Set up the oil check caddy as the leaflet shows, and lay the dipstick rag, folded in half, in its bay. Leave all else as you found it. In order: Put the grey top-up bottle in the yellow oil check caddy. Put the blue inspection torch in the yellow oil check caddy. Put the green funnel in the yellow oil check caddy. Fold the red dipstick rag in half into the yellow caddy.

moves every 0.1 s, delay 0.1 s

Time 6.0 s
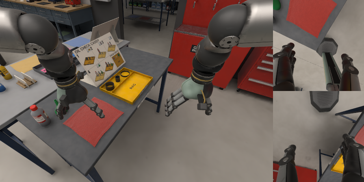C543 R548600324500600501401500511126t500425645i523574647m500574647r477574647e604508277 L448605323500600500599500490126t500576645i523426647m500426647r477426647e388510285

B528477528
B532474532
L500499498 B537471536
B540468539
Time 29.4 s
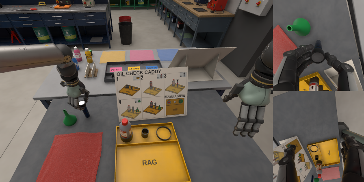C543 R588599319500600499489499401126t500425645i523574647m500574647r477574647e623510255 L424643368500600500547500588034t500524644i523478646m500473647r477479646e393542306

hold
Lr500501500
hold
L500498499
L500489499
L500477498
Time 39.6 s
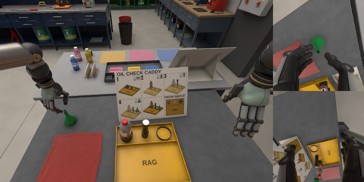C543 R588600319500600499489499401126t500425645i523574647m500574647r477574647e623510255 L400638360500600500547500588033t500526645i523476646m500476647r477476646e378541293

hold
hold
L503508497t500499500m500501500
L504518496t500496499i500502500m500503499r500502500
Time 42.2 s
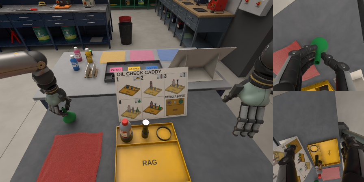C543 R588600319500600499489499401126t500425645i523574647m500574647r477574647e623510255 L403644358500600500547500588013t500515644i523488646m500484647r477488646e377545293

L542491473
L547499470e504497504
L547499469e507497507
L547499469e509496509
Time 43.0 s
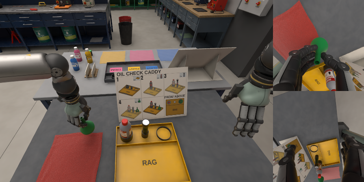C543 R588600319500600499489499401126t500425645i523574647m500574647r477574647e623510255 L438638335499600501547500588013t500515644i523489646m500484647r477489646e381541296

L546499469e526496521
L547499470e531496523
L547500470e536497524
L548499473499500499500e542498524
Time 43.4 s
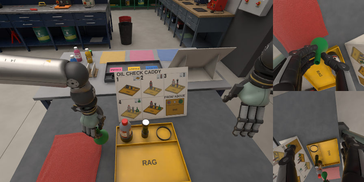C543 R588600319500600499489499401126t500425645i523574647m500574647r477574647e623510255 L461638321499600501547500588013t500515644i523489646m500484647r477489646e397539308

L550499477e546498523
L551499482e551498521
L552499486
L553499491m500507497
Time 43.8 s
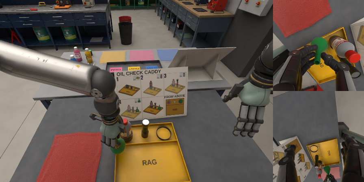C543 R588599319500600499489499401126t500425645i523574647m500574647r477574647e623510255 L480638313500600500547500588013t500515644i523489646m500484647r477489646e412537315

L554499495e557495510
L554499500e558488504
L553499503e556493500
L553499505
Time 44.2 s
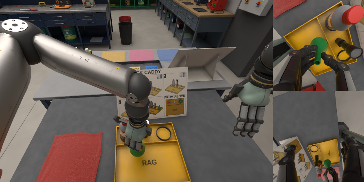C543 R588600319500600500489500401126t500425645i523574647m500574647r477574647e623510255 L503638311499600500547500588012t500515644i523489646m500485647r477489646e437535320

L552499510
L546499521
L539499531
L529499541
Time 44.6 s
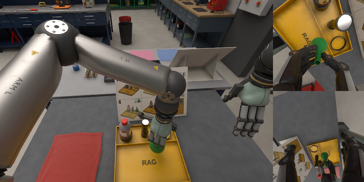C543 R588600319500600500489500401126t500425645i523574647m500574647r477574647e622510255 L525638316499600500547500588012t500515644i523489646m500485647r477489646e457536318

L520501545
L512507539
L508514527
L503519514
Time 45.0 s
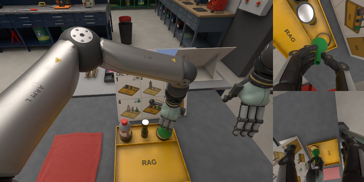C543 R588600319500600500489500401126t500425645i523574647m500574647r477574647e622510255 L536639333500600500547501588012t500515644i523489646m500485647r477489646e468539316

L500520504
L498513499
hold
hold
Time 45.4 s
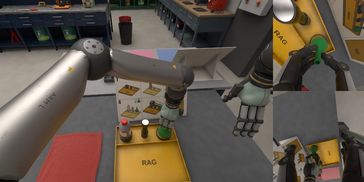C543 R588600319500600500489500401126t500425645i523574647m500574647r477574647e622510255 L537647337500600500547500588012t500515644i523489646m500485647r477489646e471545316

hold
hold
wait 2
L497499499
hold
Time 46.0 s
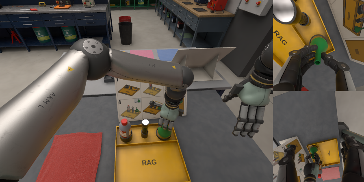C543 R588600319500600500489500401126t500425645i523574647m500574647r477574647e622510255 L537647337500600500547500588012t500515644i523489646m500485647r477489646e471545316

hold
hold
hold
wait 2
L499500500497500502500
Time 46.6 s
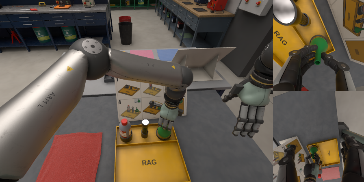C543 R588600319500600500489499401126t500425645i523574647m500574647r477574647e622510255 L537647337500600500547500588012t500515644i523489646m500485647r477489646e471545316

L499500502495500503500
L499502501
L499504500
L498507499
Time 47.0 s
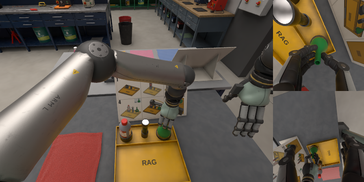C543 R588600319500600500489499401126t500425645i523574647m500574647r477574647e622510255 L537648338497600496547505588012t500515644i523489646m500485647r477489646e474546315

L498508499
L499508499
L499506499
hold
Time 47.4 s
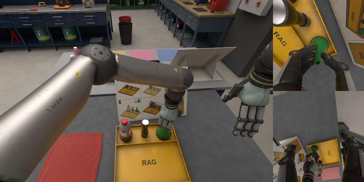C543 R588600319500600500489500401126t500425645i523574647m500574647r477574647e623510255 L537651338497600496547505588012t500515644i523489646m500485647r477489646e475548315

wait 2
L499501499t500498499m500505498
Lt500499500m500502500
Lt500501500m500499500
Li500499500r500499500
Lt500501500i500498500m500499500r500498500
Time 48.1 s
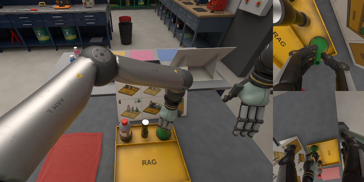C543 R588600319500600500489500401126t500425645i523574647m500574647r477574647e622510255 L537652338497600496547505588014t500515644i523489646m500484647r477489646e475549315

L498498498t500502500m500499500
L498489498t500504500i500496500m500497500r500496500
L499478499t500508500i500492500m500494500r500492500
L499466499t500506501i500492501m500495500r500492501
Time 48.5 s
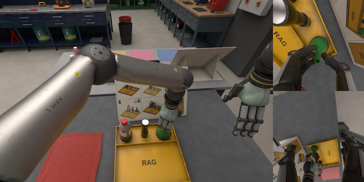C543 R588600319500600499489499401126t500425645i523574647m500574647r477574647e622510255 L537650338497600496547505588019t500518645i523486646m500482647r477486646e474548315

L499459499t500505500i500493501m500497500r500493501
L499456499
L498459499
L499467499e501478493
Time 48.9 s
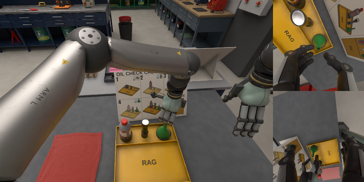C543 R588600319500600500489500401126t500425645i523574647m500574647r477574647e622510255 L537632338498600496547505588028t500523645i523479647m500478647r477479647e472538314

L499477498e503482493
L499488498e503489495
L498496499
hold
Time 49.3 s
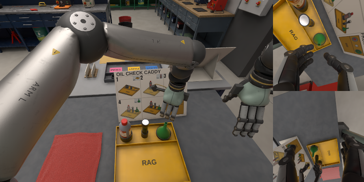C543 R588600319500600500489500401126t500425645i523574647m500574647r477574647e622510255 L537625338497600496547505588028t500524645i523478647m500478647r477479647e472530312

hold
B499501500
B495507500
B488517500
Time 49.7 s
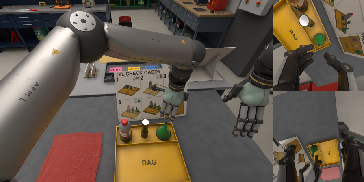C543 R587600319500600499489499401126t500425645i523574647m500574647r477574647e622510255 L536625338497600496547505588028t500524645i523478647m500478647r477479647e472530312

B479529500
B471539501
B467545501
B465548501
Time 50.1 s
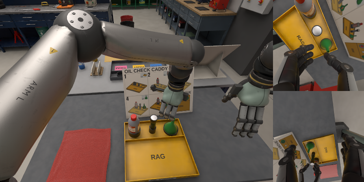C544 R586600318500600499489499401126t500425645i523574647m500574647r477574647e624509256 L535625337497600496547505588028t500524645i523478647m500478647r477479647e472530313

B467545501
B471540501
B478530500
B486519500
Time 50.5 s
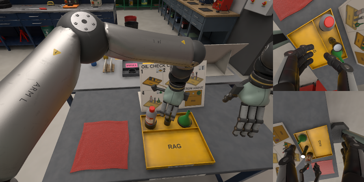C543 R588599319500600500489500401126t500425645i523574647m500574647r477574647e624510256 L537625339498600496547505588028t500524645i523478647m500478647r477479647e474530313

hold
hold
hold
hold
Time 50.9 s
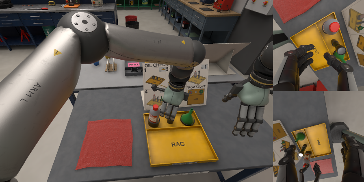C543 R588600319500600499489499401126t500425645i523574647m500574647r477574647e623510256 L537625339497600496547505588028t500524645i523478647m500478647r477479647e473530312

hold
hold
hold
hold
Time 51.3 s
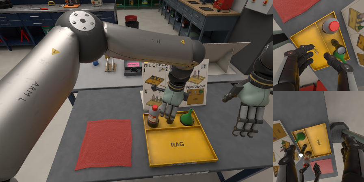C543 R587600319500600500489500401126t500425645i523574647m500574647r477574647e623510255 L537625338497600496547505588028t500524645i523478647m500478647r477479647e472530312

hold
hold
R487504500t500502500i500498500m500498500r500498500 L487499497500498500500t500502500i500497500m500498500r500497500
R474509501500499500500t500505500i500495500m500495500r500495500 L473499496500496500500t500506500i500494500m500495500r500494500
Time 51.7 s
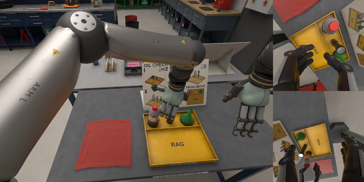C543 R587600319500600500489499401126t500425645i523574647m500574647r477574647e622510255 L536625338497600496547505588028t500524645i523478647m500478647r477479647e472530312

R460514503500498500500t500508500i500492500m500492500r500492500 L458500496500493499500t500509500i500491500m500491500r500491500
R452517504500498500500t500510500i500490500m500490500r500490500e483508534 L449501495500491499500t500508500i500492500m500492500r500492500
R449520504499498500500t500510500i500489500m500489500r500489500e480510538 L446501494500491500500t500506500r500494500
R450521505500497500500t500508500i500489500m500489500r500489500e474507538 L446501494500491500500
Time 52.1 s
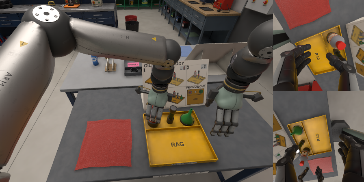C543 R570607321500600499491499400112t500434646i523564647m500564647r477564647e617511265 L518625336498600496537504593044t500531645i523470647m500470647r477470647e455529317

R450521504500497500500t500507499i500489499m500489499r500489499e469506537 L447500493500491500500
R449521503500498501500t500506499i500489499m500489499r500489499e466508536 L446500493500491500500
R449521504500498501500t500506500i500489500m500489500r500489500e464509534 L445501493500491501500
R448521505500497501500t500507499i500489500m500489500r500489500e461510533 L444501494500490501500
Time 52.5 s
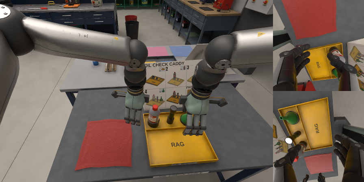C543 R549617323500600498495498400091t500442645i523550646m500550646r477550646e605513281 L496626334499600496524504597047t500533645i523468647m500468647r477468647e431529317

R448521505t500509499i500489500m500489500r500489500 L445501494500490500500
R449521505500498500500t500510500i500488500m500488500r500488500 L445501494500491500500
R449521504500497500500t500510500i500490500m500490500r500490500 L446502494500491500500e453503481
R450521504t500510500i500495500m500495500r500495500 L447503493500491500500e456504478
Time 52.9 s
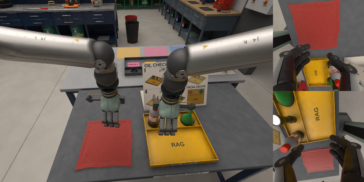C543 R527626326500600497499497400070t500450645i523538646m500538646r477537646e587518294 L472627332500600497510503599048t500533645i523468647m500468647r477468647e409530311

R451522505500498501500t500510500i500496500m500496500r500496500 L449510493500491500500e460511479
R451523505500497501500t500510500 L452519494500492501500e464516481
R453527505t500501500i500499500m500499500r500499500 L459530496500495501500e472519486
R456532504500499500500t500508499i500494499m500494499r500494499 L467540496e481524492
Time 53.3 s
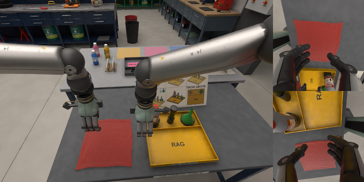C543 R505636328500600496502496400054t500461645i523533647m500533647r477533647e568526303 L451633330500600497497503600048t500534645i523468647m500468647r477468647e391534302

R463535504500499500500t500501500i500499500m500499500r500499500 L476544497e488525497
R468536503t500505500 L481543497e492523499
R476530501t500508499i500498500m500498500r500498500 L486534497
R484521500t500516497i500493499m500493499r500493499 L490523497
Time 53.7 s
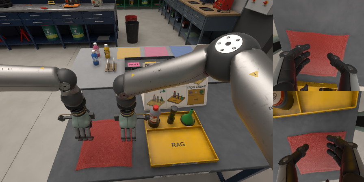C543 R489652330501600496503496400049t500464645i523531646m500531646r477531646e549539307 L440652329500600496497504600048t500534645i523468647m500468647r477468647e384544299

R493510499t500501500i500501500m500501500r500501500 L496511498
hold
R502499499 L501499499
hold
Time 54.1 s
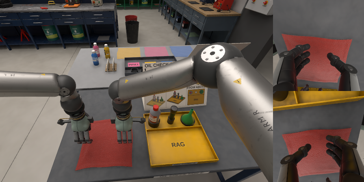C543 R486656330501600496503496400044t500469644i523530646m500530646r477530646e544544307 L438656329500600496497504600048t500534645i523468647m500468647r477468647e383548299

hold
hold
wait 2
L502498499
L503498499
